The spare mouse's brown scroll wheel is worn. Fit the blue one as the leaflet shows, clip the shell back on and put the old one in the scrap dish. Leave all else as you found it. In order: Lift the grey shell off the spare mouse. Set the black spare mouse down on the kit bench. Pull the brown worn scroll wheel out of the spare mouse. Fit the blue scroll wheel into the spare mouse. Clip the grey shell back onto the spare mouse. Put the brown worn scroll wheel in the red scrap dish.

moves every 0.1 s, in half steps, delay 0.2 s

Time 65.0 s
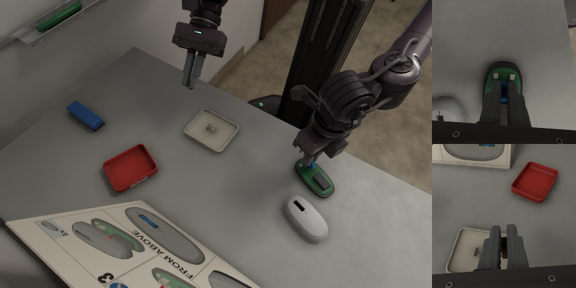C558 R480615360472564429407499536007e539564477 L550639324500600500586500550007e614568383

L502500501
hold
L501500503
L501500503
L502502501
hold
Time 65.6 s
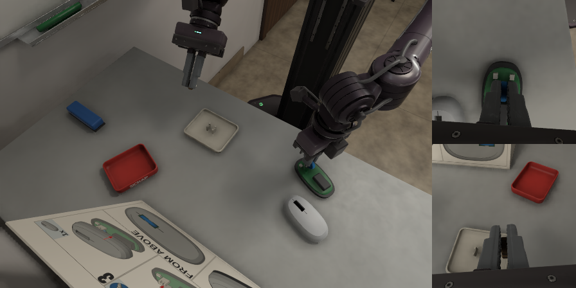C558 R481615360472564429407499536007e539564477 L550640324500600500586500551007e614568383

L499500502
L499502502
hold
hold
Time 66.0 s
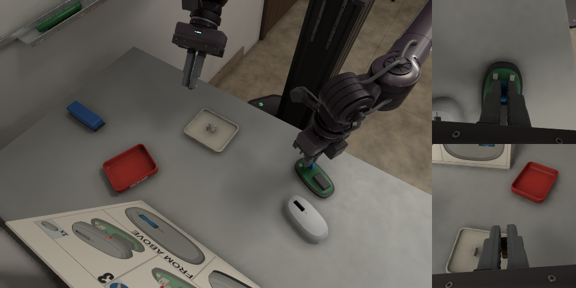C558 R481615360472564429407499536007e539564477 L550640324500600500586500551007e614568382

L501500503
L501502503
hold
L502500501
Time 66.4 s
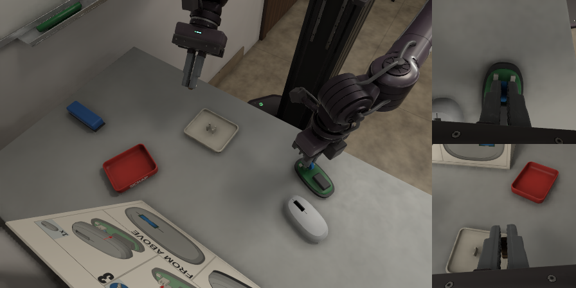C558 R480615360472564429407499536007e539564477 L550641324500600500586500551007e614568382

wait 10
L500502500
hold
hold
hold
L501504503
hold
L502498501
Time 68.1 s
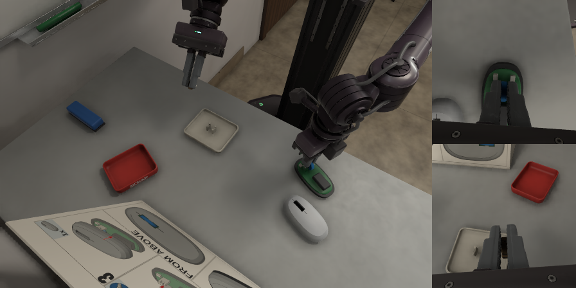C558 R480615360472564429407499536007e539564477 L550641324500600500586500551007e614568382

hold
hold
hold
hold
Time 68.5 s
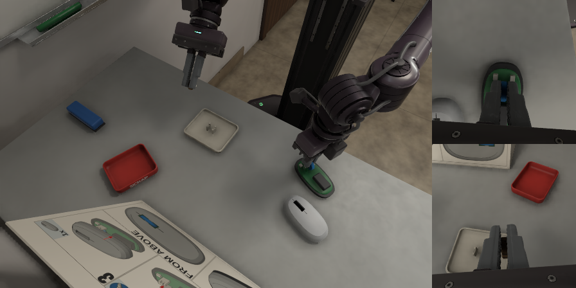C558 R480615360472564429407499536007e539564477 L550641324500600500586500551007e614568382

hold
L499500502500500500540
L499500502500500500540
L501500503500500500540
L501500503500500500540
L502500501500500500540
L502498501499500502540
L500498500499500502539
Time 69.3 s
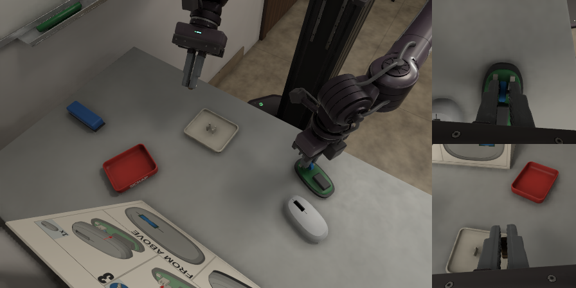C558 R481615360472564429407499536007e539564477 L550641324500600500586500551026e614568382

hold
L501498503
hold
hold
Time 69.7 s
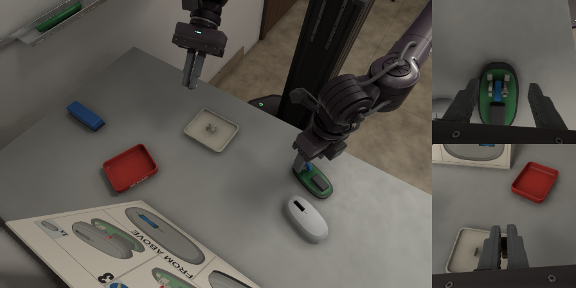C558 R480615360472564429407499536007e539564477 L550641323500600500586501551072e614568382

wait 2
L502498501
L502494501
L502488501
L503484499
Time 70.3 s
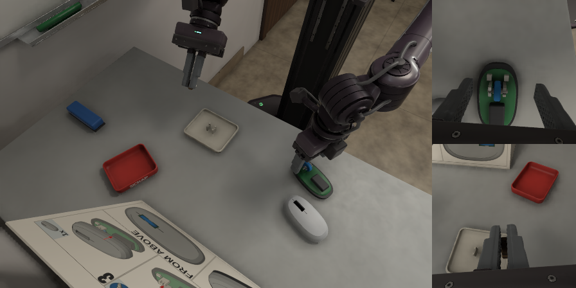C558 R481615360472564429407499536007e539564477 L550640324500600500586500551073e614568382

L503480495
L505480492
L505482489
L506486487
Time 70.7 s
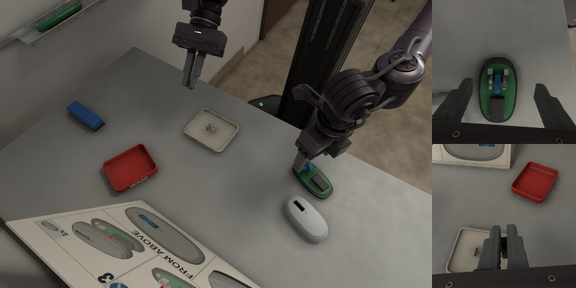C558 R481615360472564429407499536007e539564477 L551637322500600500586501551073e613568384

L504492493
hold
hold
hold
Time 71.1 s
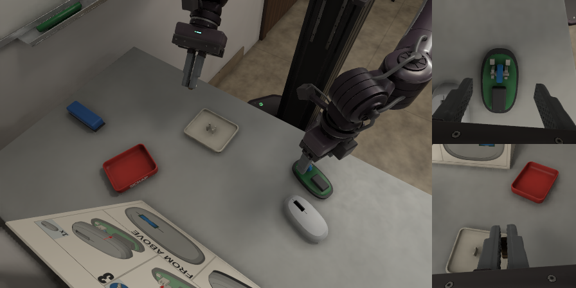C558 R481615360472564429407499536007e539564477 L552635321500600500586501551073e612568384

hold
L499498502
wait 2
L500498500
L499496494
L498496489
L495496478500498500500
L493496467501496498500
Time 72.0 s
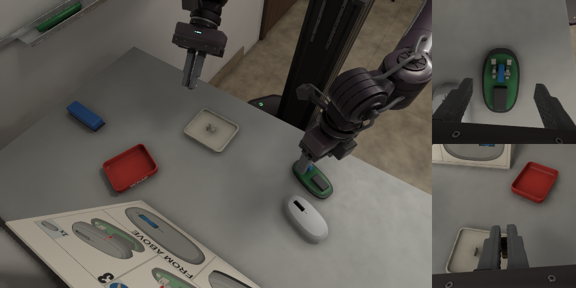C558 R481615360472564429407499536007e539564477 L551635319500600500586501551073e611568383

L491496458500496500500
L490496457500496500500
L491496456500496500500
L491498456500496500500
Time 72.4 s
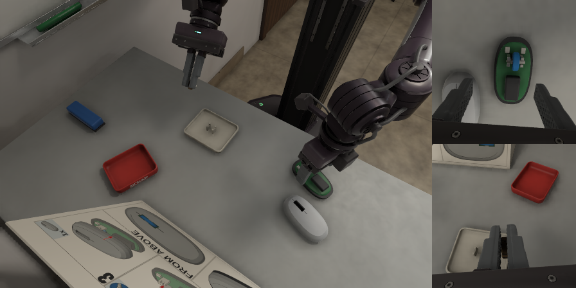C558 R480615360472564429407499536007e539564477 L550634312500600500585500553073e605568377

L489502455498494499500
L488506452498494499500
L490512453500496500500
L490518460499496502500
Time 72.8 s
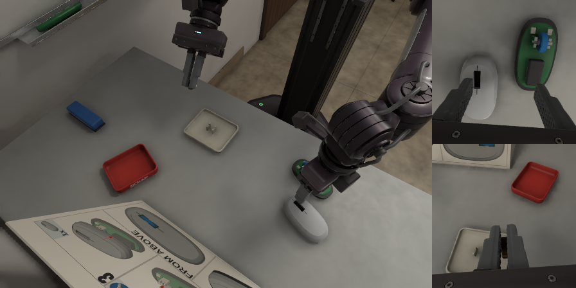C558 R481615360472564429407499536007e539564477 L547635300501600500582499557073e601567368

L494526472499496502500
L497532483
L498536492498498499500
L498534499
